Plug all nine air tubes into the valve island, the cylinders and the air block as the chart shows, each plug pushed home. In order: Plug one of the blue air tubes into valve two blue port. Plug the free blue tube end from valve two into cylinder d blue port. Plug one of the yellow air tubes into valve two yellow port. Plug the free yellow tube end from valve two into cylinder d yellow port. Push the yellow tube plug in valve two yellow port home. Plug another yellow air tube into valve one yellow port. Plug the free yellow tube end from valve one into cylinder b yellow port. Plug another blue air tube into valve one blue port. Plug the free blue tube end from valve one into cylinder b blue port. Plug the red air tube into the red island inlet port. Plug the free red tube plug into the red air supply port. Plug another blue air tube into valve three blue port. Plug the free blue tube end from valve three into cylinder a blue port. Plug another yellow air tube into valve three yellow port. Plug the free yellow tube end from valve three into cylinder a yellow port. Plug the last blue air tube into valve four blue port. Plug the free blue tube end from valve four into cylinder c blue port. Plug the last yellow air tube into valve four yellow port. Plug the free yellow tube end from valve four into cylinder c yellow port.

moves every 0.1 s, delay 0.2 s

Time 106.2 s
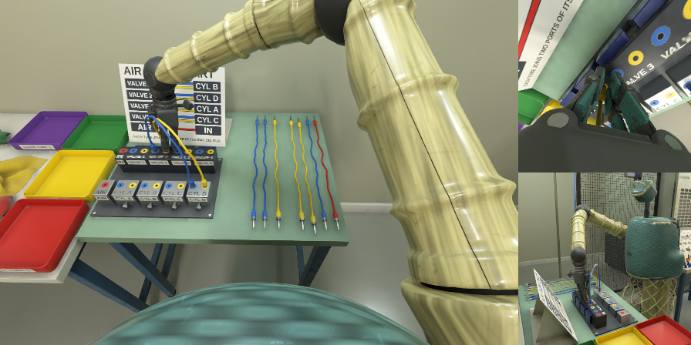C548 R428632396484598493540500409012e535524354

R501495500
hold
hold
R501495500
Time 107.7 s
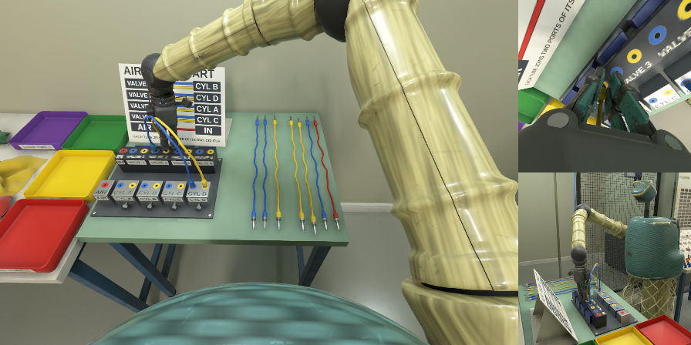C549 R428630396485599493540500409012e535522353

R500491499
R500495499
hold
hold
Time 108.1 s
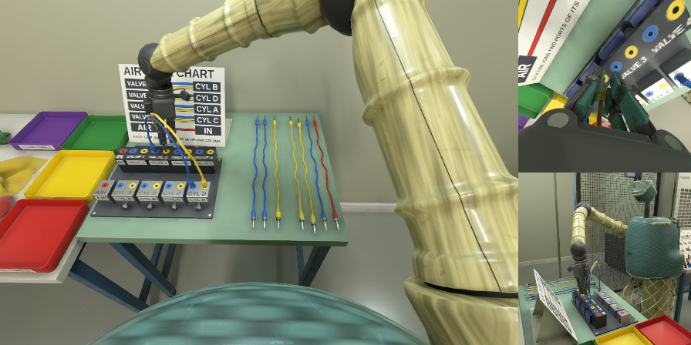C548 R427624396484598493540500409012e536520352

hold
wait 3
R499501500
hold
R500502500
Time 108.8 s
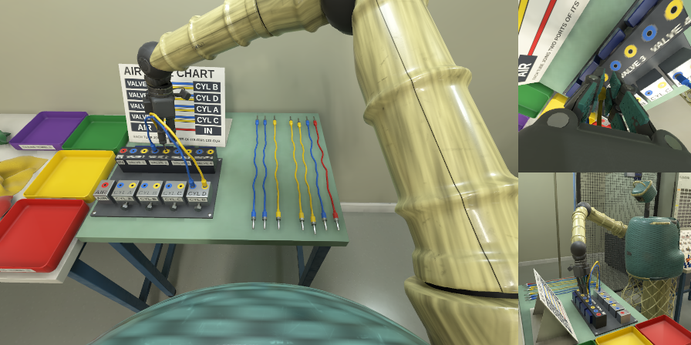C548 R428623396484598493540500409012e536520352

R500503500
R500504500
R500503501
R500503501
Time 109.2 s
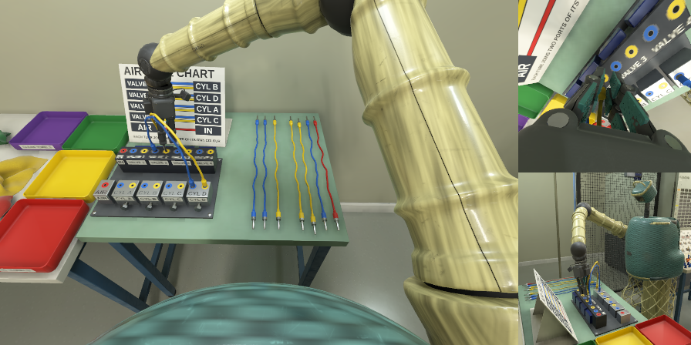C548 R427624396484598493540500409012e536520352

R500503500
R500504500
hold
hold
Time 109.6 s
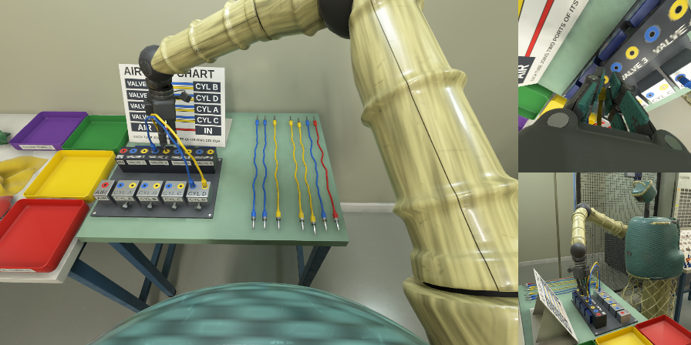C548 R427626397484598492541499409012e536521353

R500500501501500500500
hold
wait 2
R500501500
R500502500
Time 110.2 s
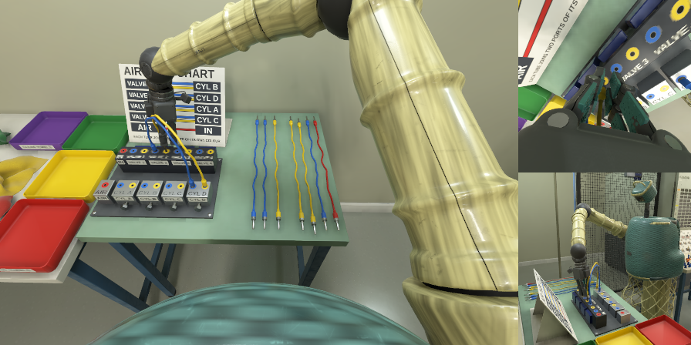C548 R427627397484598492541499409012e536522353

R499504500
R499505500
R499506500
R500507500
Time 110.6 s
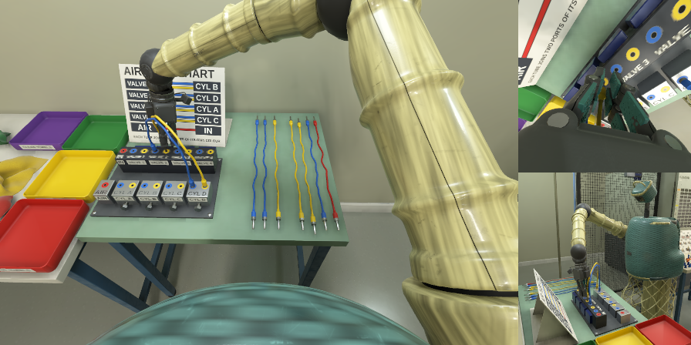C548 R427628397484598493541500409012e535522353

R500507500
R500507500
R500508500
R500510500
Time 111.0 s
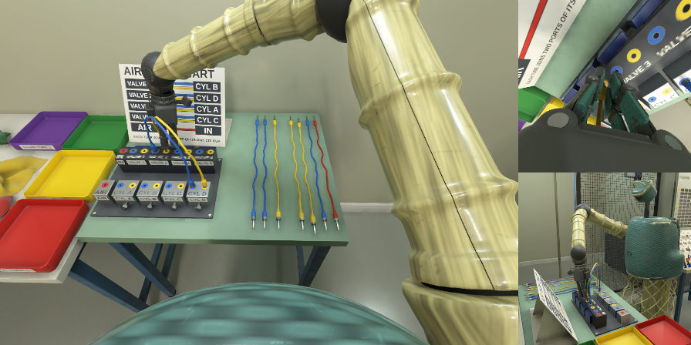C548 R427629397484598493541500409012e535523353

R499512500
R499513500
R499511501
R500510501
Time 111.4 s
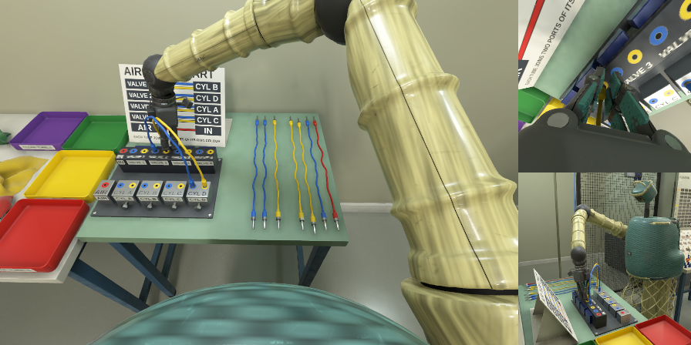C548 R427631397484598493541500409012e535524354

R500509501
R500508501
hold
hold
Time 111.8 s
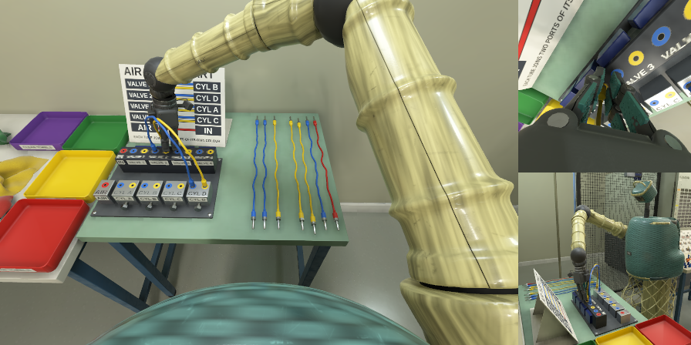C548 R427632397483598493541500409012e535525355

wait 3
R500506501
R499503500
R500501500
R500498500
R500496500
R500494500
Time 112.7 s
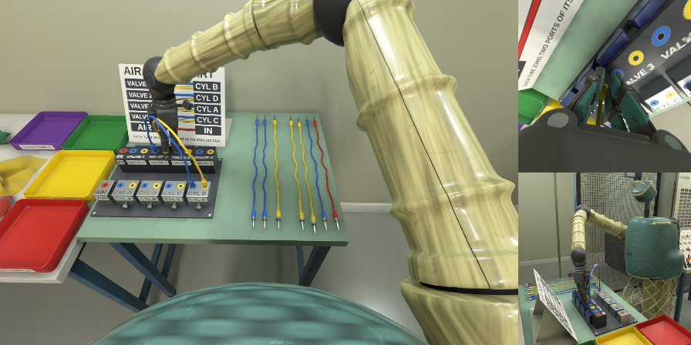C548 R427632396484598493541500409012e535524354

hold
hold
hold
hold
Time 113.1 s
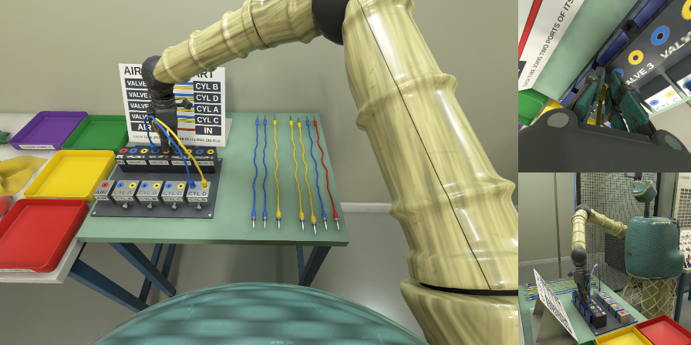C548 R427632396485599493541500409012e535524353

hold
R501497500
R501499500
R501501500
R501503500
hold
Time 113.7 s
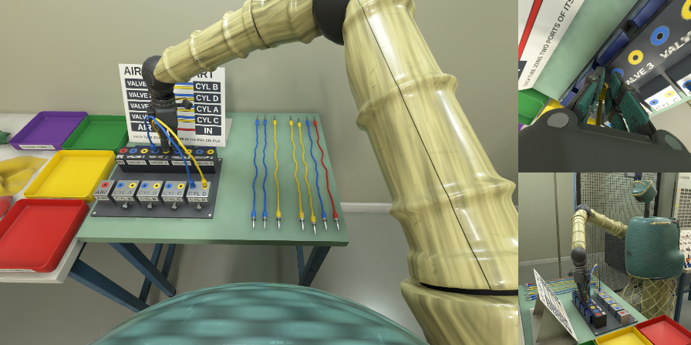C548 R427632396484599493541500409012e535524354

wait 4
R500500500500500500500
hold
hold
hold
